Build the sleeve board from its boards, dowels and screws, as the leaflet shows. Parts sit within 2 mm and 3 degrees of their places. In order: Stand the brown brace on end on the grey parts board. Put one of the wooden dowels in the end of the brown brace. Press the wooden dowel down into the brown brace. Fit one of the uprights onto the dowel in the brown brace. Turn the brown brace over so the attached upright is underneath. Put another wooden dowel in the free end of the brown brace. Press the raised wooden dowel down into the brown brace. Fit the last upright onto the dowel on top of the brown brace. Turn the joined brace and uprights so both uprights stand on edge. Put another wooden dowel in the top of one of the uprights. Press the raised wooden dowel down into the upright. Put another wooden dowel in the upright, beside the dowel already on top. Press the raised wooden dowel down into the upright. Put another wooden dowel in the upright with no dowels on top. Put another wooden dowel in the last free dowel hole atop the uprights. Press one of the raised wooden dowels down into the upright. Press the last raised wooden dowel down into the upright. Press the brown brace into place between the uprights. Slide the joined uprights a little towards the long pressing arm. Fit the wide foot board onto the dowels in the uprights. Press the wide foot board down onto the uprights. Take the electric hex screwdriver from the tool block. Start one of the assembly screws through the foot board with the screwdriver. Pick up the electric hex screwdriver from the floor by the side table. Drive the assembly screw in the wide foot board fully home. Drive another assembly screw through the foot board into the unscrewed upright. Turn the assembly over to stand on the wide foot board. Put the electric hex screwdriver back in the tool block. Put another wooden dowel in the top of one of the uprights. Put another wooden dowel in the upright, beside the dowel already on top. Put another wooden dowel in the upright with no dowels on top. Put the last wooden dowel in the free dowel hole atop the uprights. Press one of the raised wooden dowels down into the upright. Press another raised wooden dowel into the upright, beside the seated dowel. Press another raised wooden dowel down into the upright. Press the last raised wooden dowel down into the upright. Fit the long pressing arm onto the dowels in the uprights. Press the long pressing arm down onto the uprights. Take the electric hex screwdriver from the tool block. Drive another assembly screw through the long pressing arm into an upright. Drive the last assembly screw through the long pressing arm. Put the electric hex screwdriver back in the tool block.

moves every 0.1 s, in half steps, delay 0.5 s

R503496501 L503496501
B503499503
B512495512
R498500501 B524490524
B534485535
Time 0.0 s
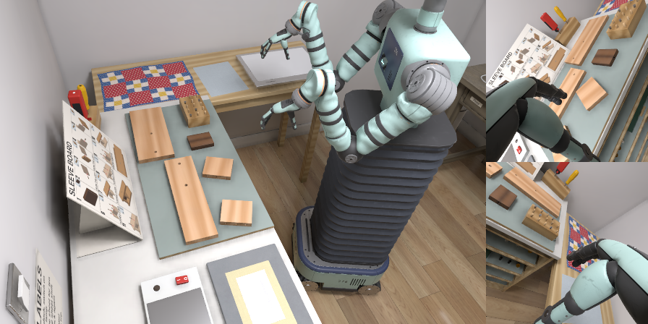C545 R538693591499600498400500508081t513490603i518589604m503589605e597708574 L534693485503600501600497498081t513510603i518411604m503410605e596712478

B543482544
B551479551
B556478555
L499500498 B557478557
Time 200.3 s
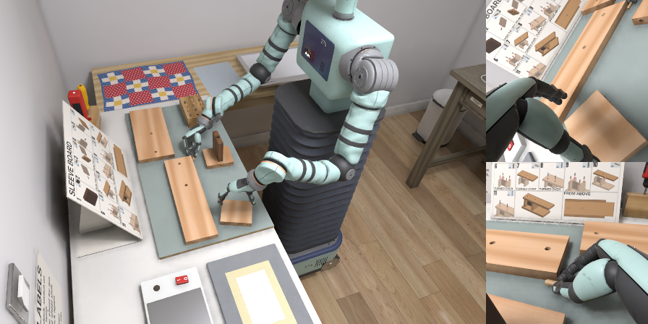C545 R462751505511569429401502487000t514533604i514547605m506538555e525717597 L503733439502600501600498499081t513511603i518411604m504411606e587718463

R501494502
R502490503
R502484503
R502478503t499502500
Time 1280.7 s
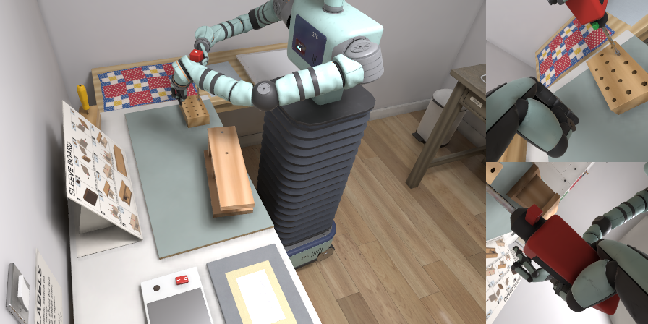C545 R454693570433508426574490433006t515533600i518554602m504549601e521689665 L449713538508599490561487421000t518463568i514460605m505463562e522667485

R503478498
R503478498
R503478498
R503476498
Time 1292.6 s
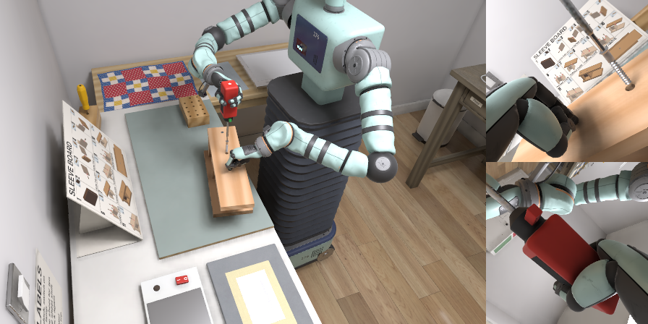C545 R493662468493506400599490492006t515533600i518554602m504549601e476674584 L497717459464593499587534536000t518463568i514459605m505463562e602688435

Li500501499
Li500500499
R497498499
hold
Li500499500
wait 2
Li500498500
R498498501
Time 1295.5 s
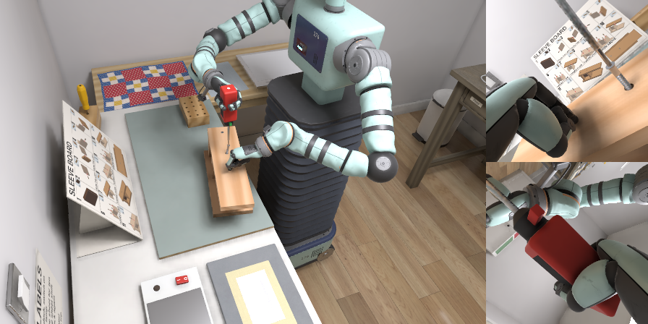C545 R492666467493507401599491492005t514533600i515553601m504549601e477676584 L497717459464593499587534536000t518463568i514458605m505463562e602688435

hold
hold
hold
hold
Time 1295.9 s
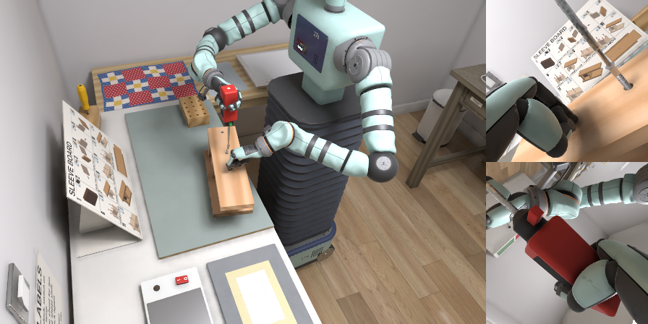C545 R492666467493508401599491492005t514533600i515553601m504549601e477675584 L498717459464593499587534536000t518463568i514457605m505463562e602688435

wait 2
R496498500
hold
R493498500
hold
R494498501
R494500501
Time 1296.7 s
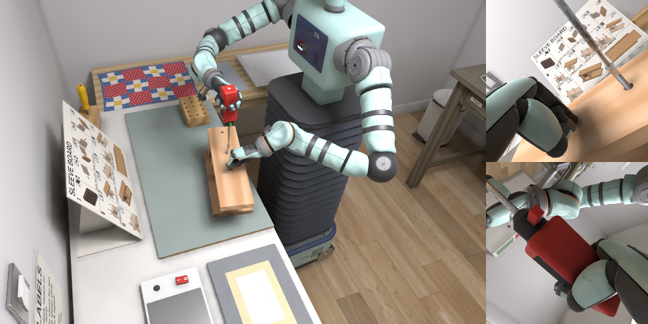C545 R492666467493507401599491492005t514533600i515553601m504549601e477676584 L498717459464593499587534536000t518463568i514457605m505463562e602688435

R493500500499500498500
hold
hold
hold
Li500497500
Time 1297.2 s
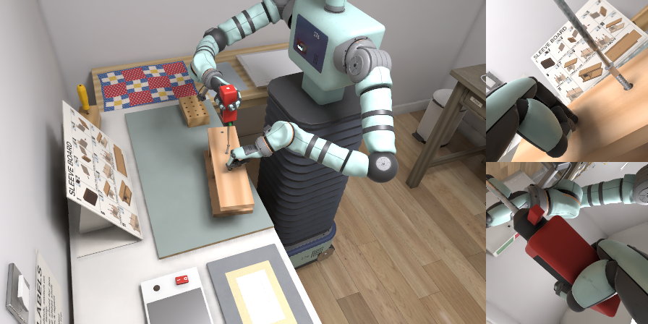C545 R492666467493507401599491492005t514533600i515553601m504549601e477676584 L498717459464593499587534536000t518463568i514457605m505463562e602688435

hold
hold
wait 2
R495498499
hold
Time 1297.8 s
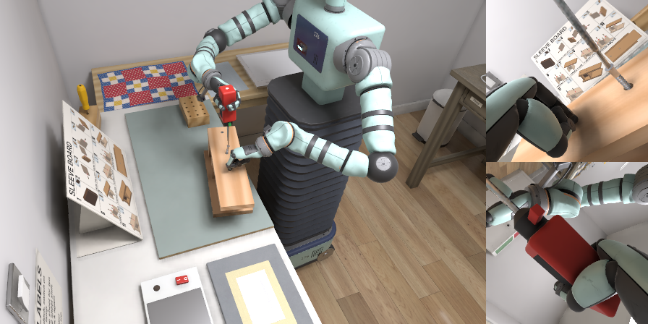C545 R491666467493507400599491492005t514533600i515553601m504549601e478676584 L497717459464593499587534536000t518463568i514458605m505463562e602688435

hold
hold
hold
R497498502
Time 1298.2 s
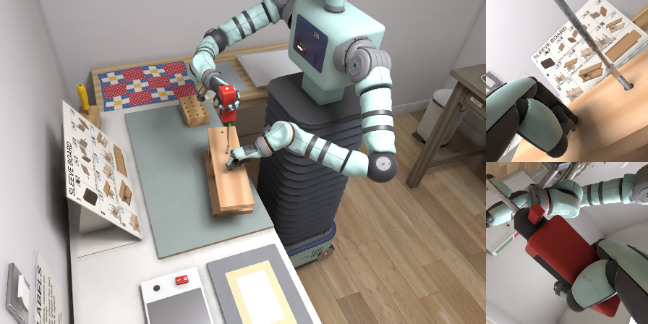C545 R491666467493507400599491492005t514533600i515553601m504549601e478676584 L497717459464593499587534536000t518463568i514458605m505463562e602688435

hold
R498498501 Li499496500
R499498503501500502500
R498498504
R498498504
R499498503500500500500 Li499496501
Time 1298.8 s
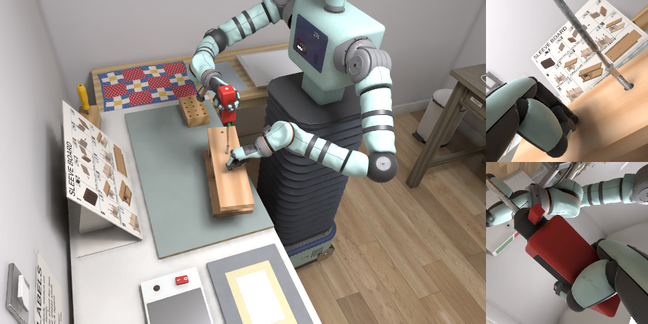C545 R491666467493507400599491492005t514533600i515553601m504549601e478676584 L497717459464593499587534536000t518463568i514458605m505463562e602688435

hold
R497498502501500502500t503527484m500499499
hold
hold
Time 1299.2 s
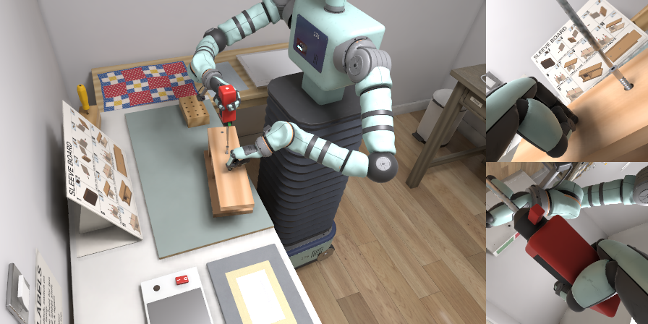C545 R491666468493507400599492492005t514533600i515553601m504549601e477676584 L497717459464593499587534536000t518463568i514458605m505463562e602688435

hold
hold
hold
Rm500501500
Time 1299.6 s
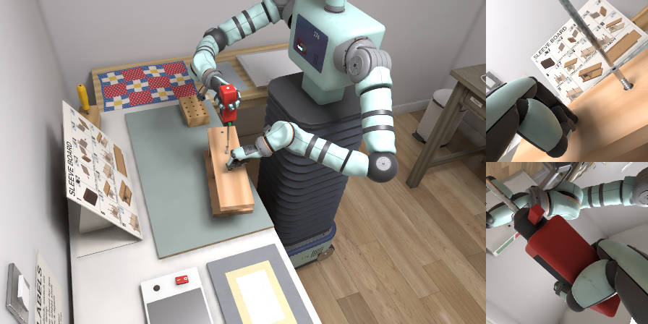C545 R492666468493506400599493492005t514533600i515553601m504549601e477676585 L498717459464593499587534536000t518463568i514457605m505463562e602688435

R497500499
hold
R496500500
R497500502
R497502502
R496502500 Li500497500
R495502499
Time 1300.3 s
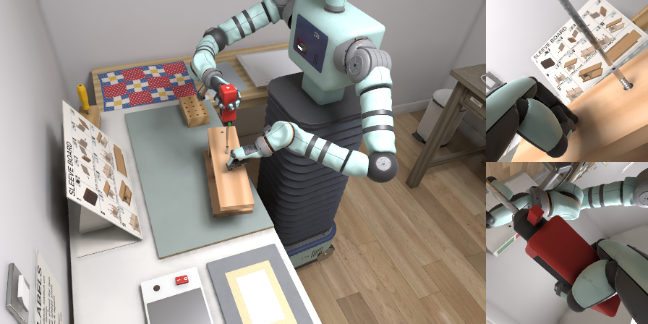C545 R492666468493506400599493492005t513533600i515553601m503549600e477676585 L498717459464593499587534536000t518463568i514457605m505463562e602688435

R496502500
R496502500
R496502500
R497502499
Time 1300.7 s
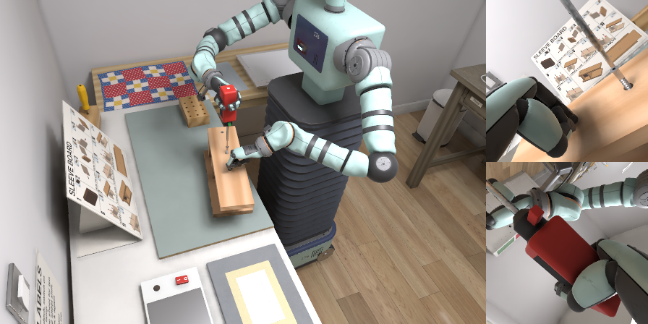C545 R492667468493506400599493492006t513533600i515553601m503549600e477677585 L498717459464593499587534536000t518463568i514457605m505463562e602688435

R497502499
R497502499
hold
hold
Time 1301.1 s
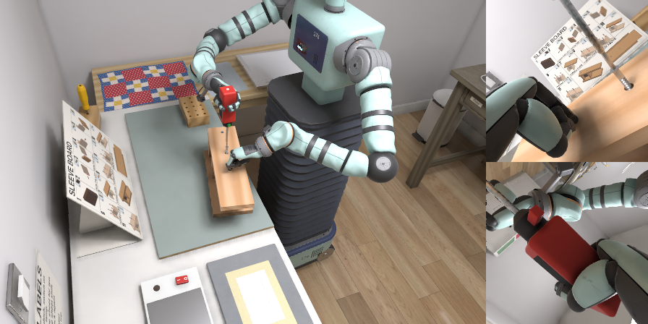C545 R491668468493506400599493492006t513533600i515553601m503549600e478677585 L497717459464593499587534536000t518463568i514458605m505463562e602688435

R496500500
Li499496500
hold
hold
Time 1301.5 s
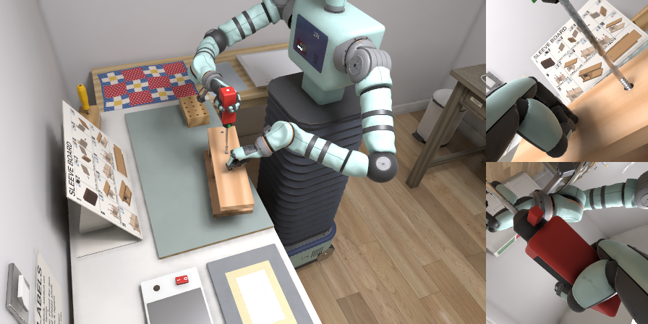C545 R492668468493507400599493492005t513533600i514553601m503549600e478677585 L497717459464593499587534536000t518463568i514457605m505463562e602688435

hold
R497506499
R497512499
R496516500
R495518499
